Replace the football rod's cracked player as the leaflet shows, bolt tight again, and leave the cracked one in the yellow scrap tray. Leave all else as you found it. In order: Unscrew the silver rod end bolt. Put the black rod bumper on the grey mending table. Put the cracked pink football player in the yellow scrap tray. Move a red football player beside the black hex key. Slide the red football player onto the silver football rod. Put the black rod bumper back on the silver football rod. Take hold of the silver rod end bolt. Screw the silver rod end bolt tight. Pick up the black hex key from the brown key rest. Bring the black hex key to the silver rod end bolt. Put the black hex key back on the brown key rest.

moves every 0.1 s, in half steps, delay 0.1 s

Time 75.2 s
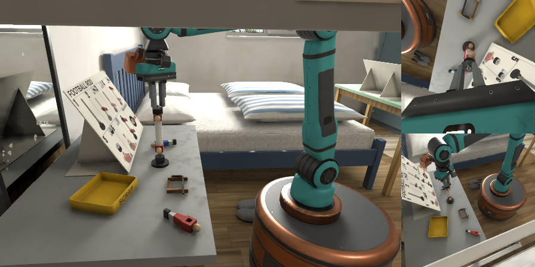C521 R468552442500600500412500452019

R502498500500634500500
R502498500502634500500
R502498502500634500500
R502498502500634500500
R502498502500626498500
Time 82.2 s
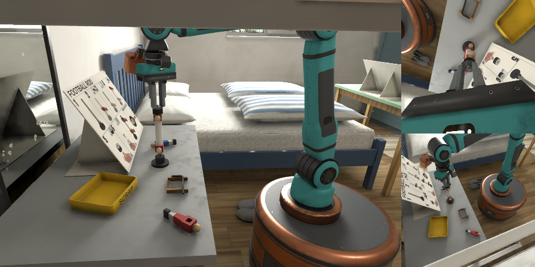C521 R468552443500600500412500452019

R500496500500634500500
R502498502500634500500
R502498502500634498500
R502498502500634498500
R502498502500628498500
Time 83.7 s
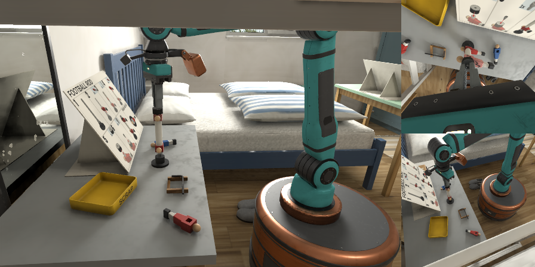C521 R468552443500600500450500586009

R502496502498454500500
R502496502500410500500
R502496502500378500500
R502496502500368500500
R504496499500366500500
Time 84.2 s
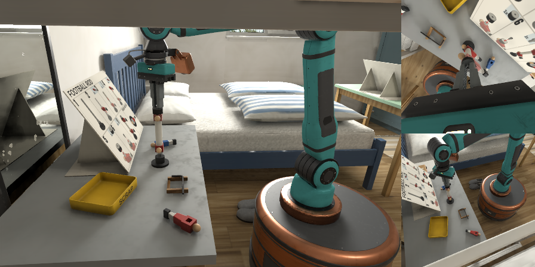C521 R468552443501600500408501538009

R504496499500364502500
R504496499500364502500
R506496499498366500500
R506496501500366500500
R506496501500366500500
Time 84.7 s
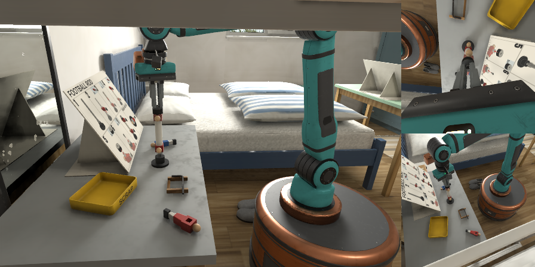C521 R468552443500600501420501440009

R508496501500364500500
R508496501500366498500
R508496501500366498500
R509496503499366496500
R509496503499364496500
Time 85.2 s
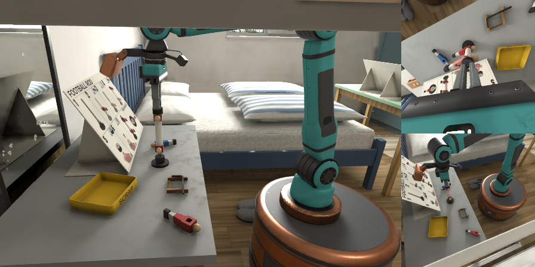C521 R467552442499600501512501401009

R509496503500364498500
R507496503500366498500
R507496503500366498500
R507496503499366496500
R507498505502366498500
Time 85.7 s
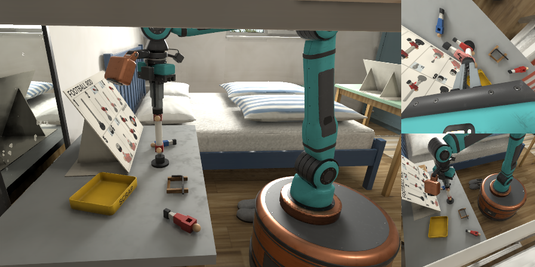C521 R468552442498600500592501460009

R507498505502366498500
R507498505502366498500
R507498503502366498500
R507498503502366498500
R505498503502366498500
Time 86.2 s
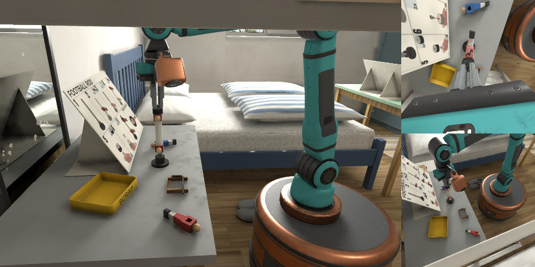C521 R468552442498600499581502559009

R505498503502364498500
R505498503504364497500
R503498504504372499515
R503498504502412500511
hold
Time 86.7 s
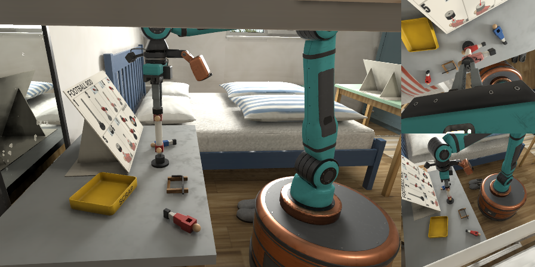C521 R468552442500600499497501600020

hold
R502496502502506500500
R502496502502546500500
R502496502500590500500
R502498502500624500500
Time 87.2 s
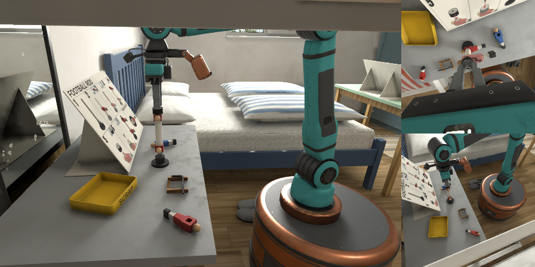C521 R468552442500600500516500599020

R502498502500634500500
R502498502500636500500
R502498502498634500500
R502496502498634502500
R503496504498634502500
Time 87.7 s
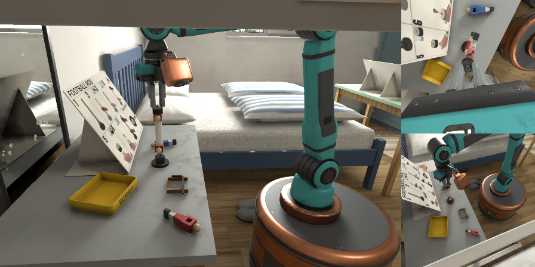C521 R468552442500600500593500537020

R502496502500634500500
R502498502500634500500
R502498502500634500500
R502498502500634502500
R504496501500636502500
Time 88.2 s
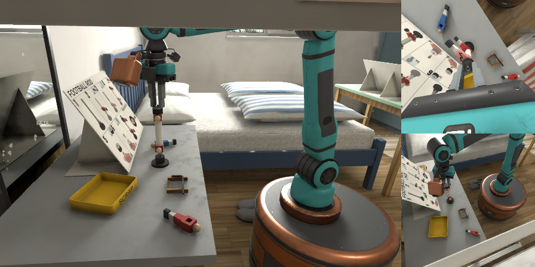C521 R468552443501600500579500438020

R504496501500634502500
R504496501500634502500
R502498502500634502500
R502498502500634500500
R502498500500634500500
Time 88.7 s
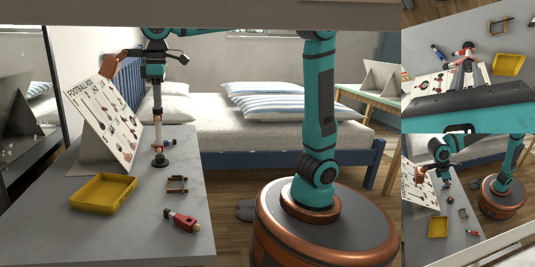C521 R468552443500600500487500401020

R502496502500634500500
R502496502502634500500
R502496502502636500500
R500498500502636500500
R502498500500634500500
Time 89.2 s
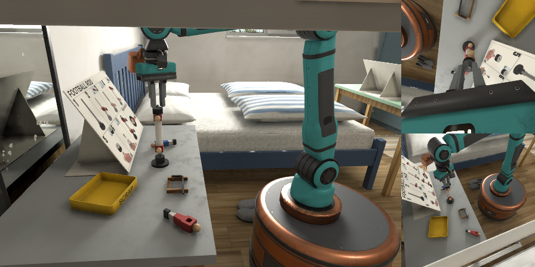C521 R468552443500600500408500462020

R502498502500634500500
R502496502500634500500
R502496502500634500500
R502496502500634500500
R502496502500626498500
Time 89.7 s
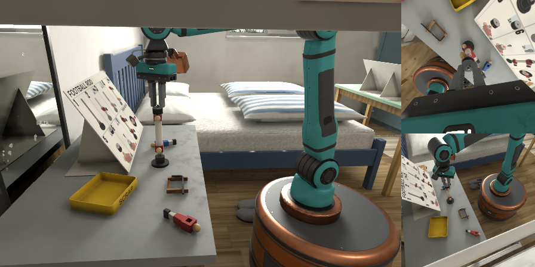C521 R468552442500600500420500560020

R502496502498588498500
R502498502498544500500
R502498502500512500500
hold
hold
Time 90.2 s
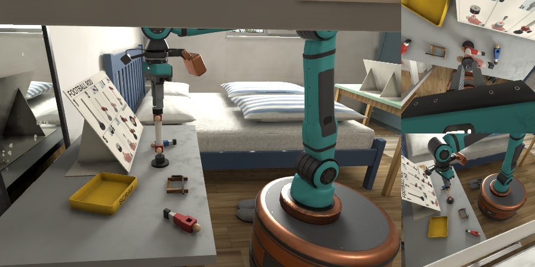C521 R468552442500600500450500586020

R502498502500500500481
hold
hold
hold
R502496502500492500500
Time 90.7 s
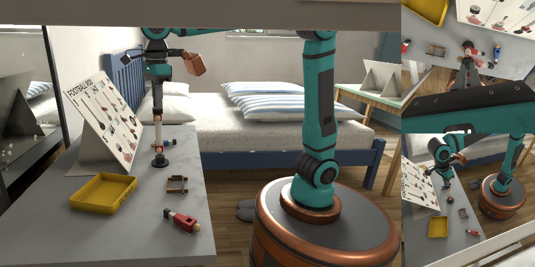C521 R468552442500600500450500586009

R502496502500452500500
R502496502500408500500
R502496502500378500500
R502496502500368500500
R502496502500366500500
